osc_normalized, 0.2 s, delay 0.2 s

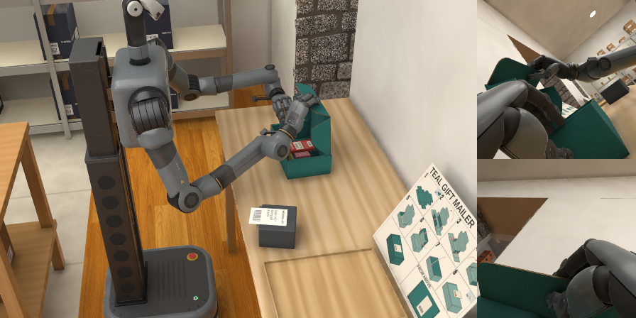R 611 4 1047, 75 66 -8, 12 -1 99, 0, tips 17 42 122, 24 56 125, 6 54 124, -13 52 121. L 554 175 872, 10 -79 -61, -7 61 -79, 31, tips 17 -23 124, 26 -71 125, 6 -70 125, -15 -70 121. Base. Camera 181 -1681 2021, 8 81 -57, 99 -12 -3

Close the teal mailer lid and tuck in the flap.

[-0.004, -0.004, -0.019, 0.005, -0.086, -0.011, 1.00, 0.000, 0.000, 0.000, 0.000, 0.000, 0.000, 0.000, 0.000, 0.000, 0.000, 0.000, 0.000, 0.000, 0.000, 0.000, 0.000, 0.000, 0.000, 0.68, 0.000, 0.000, 0.000, 0.000, 0.000, 0.000, 0.000, 0.000, 0.000, 0.000, 0.000, 0.000, 0.000, 0.000, 0.000]
